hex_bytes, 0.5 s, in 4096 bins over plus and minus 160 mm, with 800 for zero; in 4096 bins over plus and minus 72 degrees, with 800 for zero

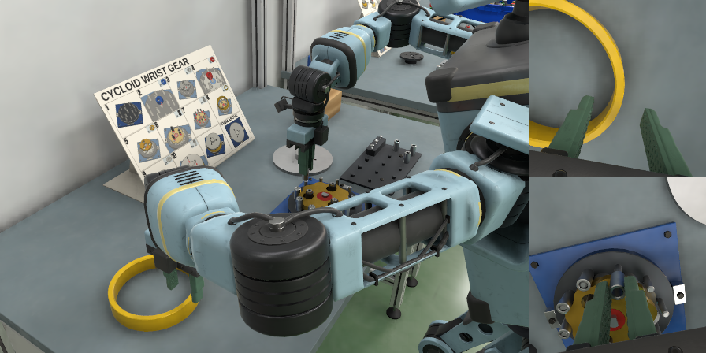R 96 594 958, 0 100 0, 55 0 84, 15. L -144 622 599, 0 100 0, 84 0 -55, 47. Base. Camera 688, 0 54 84, 100 0 0

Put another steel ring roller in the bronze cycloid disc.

7EF7FA816800800800FFF800800800800800800926800800800
